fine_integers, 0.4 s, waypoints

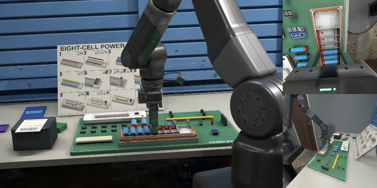R 491 114 62, 0 0 -100, -97 23 0, 70. Camera -613 470 476, 93 -27 -26, -29 -96 -4
49116,11437,6184,19501,-24615,-29,6986

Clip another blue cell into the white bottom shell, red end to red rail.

49080,11512,7105,19449,-24658,3,6986
